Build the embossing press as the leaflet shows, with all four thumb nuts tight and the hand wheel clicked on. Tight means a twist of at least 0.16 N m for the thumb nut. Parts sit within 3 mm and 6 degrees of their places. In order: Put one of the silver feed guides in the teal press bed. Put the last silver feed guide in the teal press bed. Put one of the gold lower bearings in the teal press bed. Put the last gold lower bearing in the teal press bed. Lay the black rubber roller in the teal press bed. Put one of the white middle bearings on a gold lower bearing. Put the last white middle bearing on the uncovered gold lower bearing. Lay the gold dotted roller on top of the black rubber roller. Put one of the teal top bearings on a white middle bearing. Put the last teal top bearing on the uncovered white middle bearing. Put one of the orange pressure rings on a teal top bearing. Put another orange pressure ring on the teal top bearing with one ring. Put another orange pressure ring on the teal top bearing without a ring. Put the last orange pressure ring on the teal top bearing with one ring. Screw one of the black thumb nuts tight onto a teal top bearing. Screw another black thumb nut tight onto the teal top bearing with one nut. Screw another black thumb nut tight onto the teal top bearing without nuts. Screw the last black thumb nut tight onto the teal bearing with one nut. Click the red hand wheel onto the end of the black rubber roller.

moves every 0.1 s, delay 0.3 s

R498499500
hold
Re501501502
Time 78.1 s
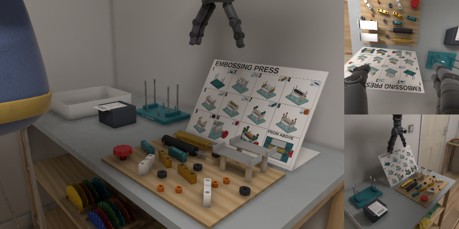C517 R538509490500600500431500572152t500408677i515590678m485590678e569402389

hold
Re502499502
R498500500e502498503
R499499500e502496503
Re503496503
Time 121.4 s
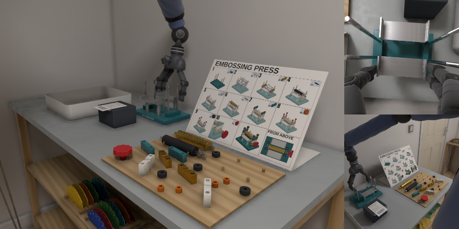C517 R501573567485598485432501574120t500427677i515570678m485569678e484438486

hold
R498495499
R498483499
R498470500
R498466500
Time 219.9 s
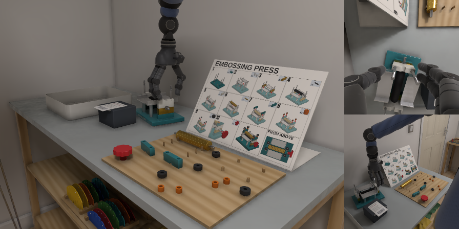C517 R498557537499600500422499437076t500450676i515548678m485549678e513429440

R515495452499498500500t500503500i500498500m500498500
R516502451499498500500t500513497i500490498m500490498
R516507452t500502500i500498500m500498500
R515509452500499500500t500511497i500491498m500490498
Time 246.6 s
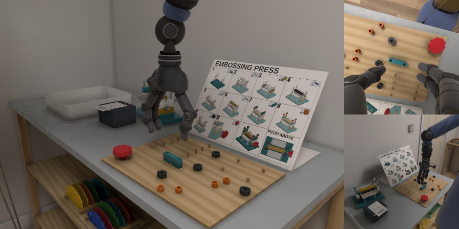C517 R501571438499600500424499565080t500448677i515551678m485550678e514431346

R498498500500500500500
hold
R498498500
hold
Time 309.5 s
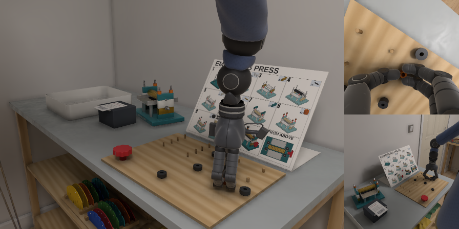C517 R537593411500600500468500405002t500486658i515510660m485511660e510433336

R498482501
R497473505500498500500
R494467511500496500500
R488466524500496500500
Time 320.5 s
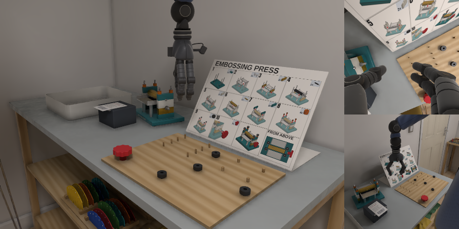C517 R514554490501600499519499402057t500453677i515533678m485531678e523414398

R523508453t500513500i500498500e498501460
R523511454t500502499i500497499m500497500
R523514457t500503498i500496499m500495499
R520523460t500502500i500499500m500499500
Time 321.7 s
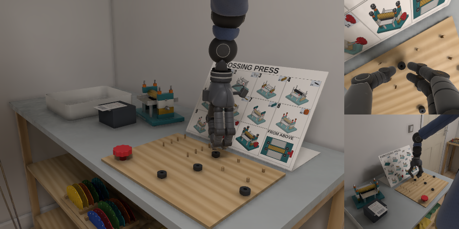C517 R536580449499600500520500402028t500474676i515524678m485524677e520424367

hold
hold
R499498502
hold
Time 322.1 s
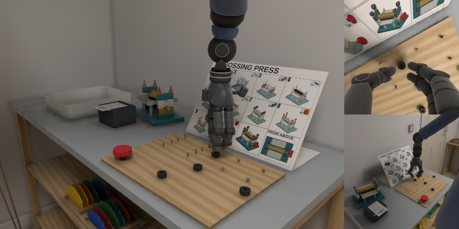C517 R536579449500600500520500402028t500474676i515524678m485525678e520424366

hold
hold
R498505499e498514497
R498512498500500499500e497522495
R498516497e498518499
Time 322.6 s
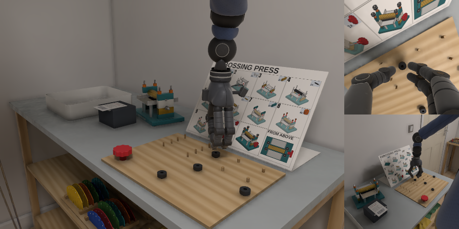C517 R536579450500600500520500402028t500474676i515524678m485525678e520424367

R499514500e499514503
R499510501e500509506
R498507500e500507505
hold
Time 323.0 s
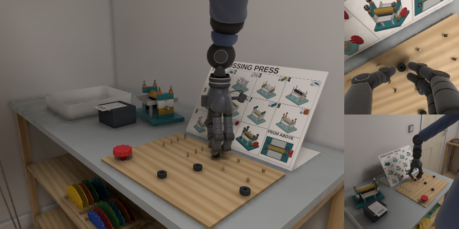C517 R536585449500600500520500402028t500474676i515524678m485525678e520431366

R498500500
hold
hold
R499499500t500504500i500495500m500495500
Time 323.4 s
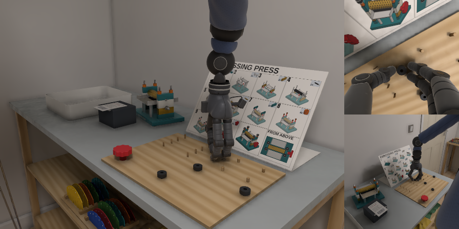C517 R536588449500600500520500402028t500474676i515524678m485525678e520432367

hold
Rt500505500i500495500m500495500
Rt500504500i500495500m500495500
R498499500t500505500i500495500m500495500
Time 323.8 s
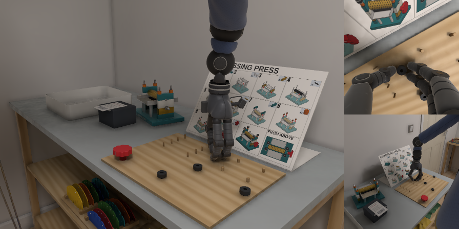C517 R536588449500600500520500402021t500477676i515521678m485521678e520432367

Rt500505500i500495500m500495500
Rt500501500i500499500m500499500
Rt500503499i500498499m500497499
Rt500506497i500496498m500496498
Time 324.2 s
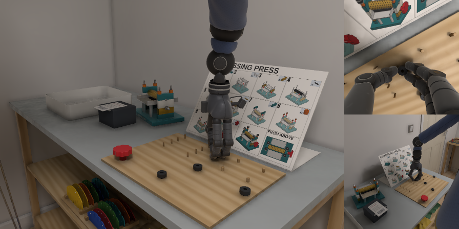C517 R536588449500600500520500402015t500480677i515517679m485518679e520432367

hold
R499498500t500507497i500495498m500495498
R499491500t500506498
R498483501
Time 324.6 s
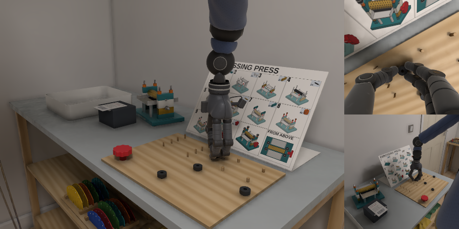C517 R536588449500600500520500402014t500481676i515517678m485517678e520432367

R498478502500496500500
R496475505500490500500
R494470514499486500500
R490467524499484500500
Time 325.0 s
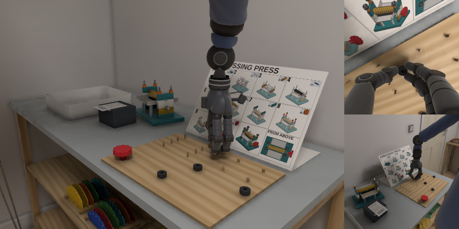C517 R536582450500600500522500402014t500481676i515516678m485517678e520429365

R487470534500484500500
R484474540500484500500e505488532
R483477544499486500500e505488539
R482481546499487501500e504490542
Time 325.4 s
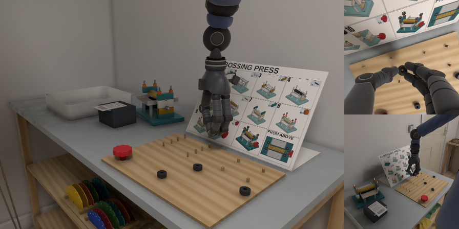C517 R532569459501600501544500410014t500481676i515516678m485517678e521422370

R481484545500486501500
R482483546500485500500
R481484546500485500500
R482484546500485500500
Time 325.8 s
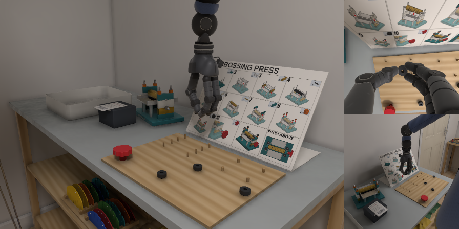C517 R524561479500600500563500422014t500481676i515516678m485517678e523417387

R482484546500485500500
R481484547500486500500e496492544
R481485546501486500500e493492543
R482485546501487500500e492492542
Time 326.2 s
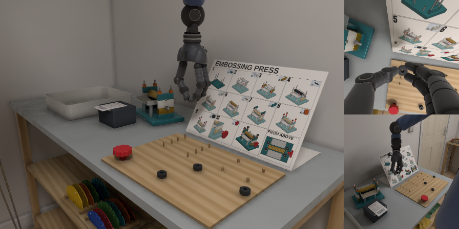C517 R517554500500600500579500439014t500481676i515516678m485517678e522414406

R482485546500488500500e490494544
R482486546500488499500
R482491543500486500500
R484493540501485500500
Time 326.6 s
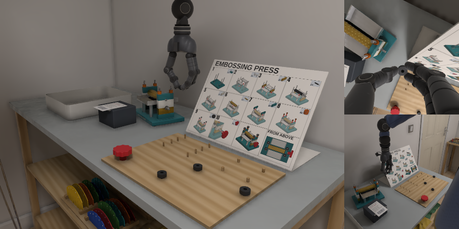C517 R509548521500600500590500456014t500481676i515516678m485517678e518409426

R488503526501486500500
R494509512501489499500
R497506503501494500500
R498501501500498500500
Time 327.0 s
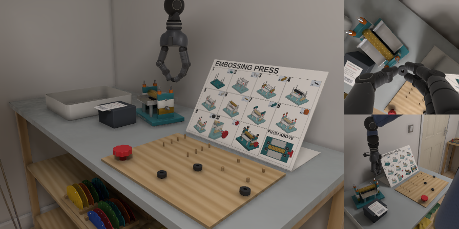C517 R503547537500600500597500476014t500481676i515516678m485517678e513408442

R499499500
hold
hold
hold
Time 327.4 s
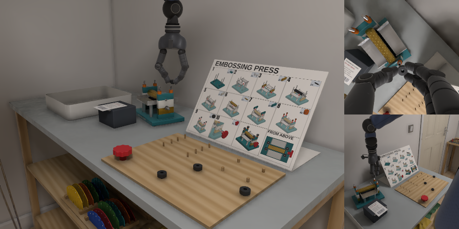C517 R502549538500600500598500482014t500481676i515516678m485517678e512409444

hold
hold
R498498499
hold
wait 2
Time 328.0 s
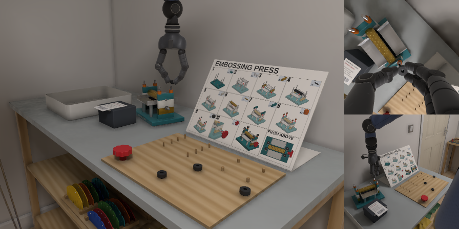C517 R502549538500600501598500482014t500481676i515516678m485517678e512409443

R498500501
R497501503
R496501504499500499500
R495501505
R495501505500500499500
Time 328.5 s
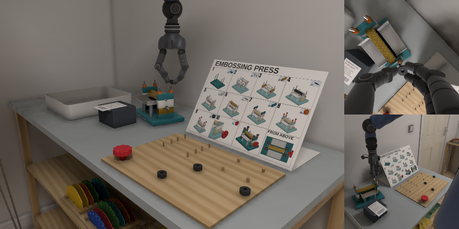C517 R502549538500600500598500482014t500481676i515516678m485517678e512410444

R496501504500500499500
R496501503499500499500
R497503501
R498504500500500499500
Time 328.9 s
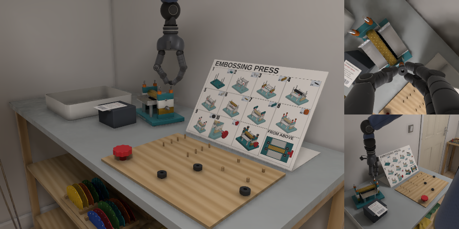C517 R501551540502600500598498482014t500481676i515516678m485517678e511410447

R499504500
R499504500
R498504500
R498504500
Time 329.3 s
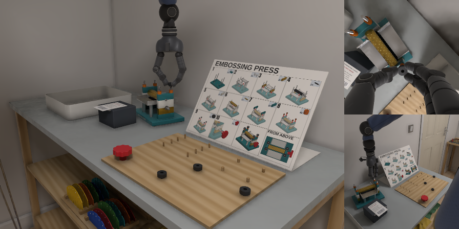C517 R500553540502600499598497482014t500481676i515516678m485517678e510412448

R499504500
hold
R498498500
hold
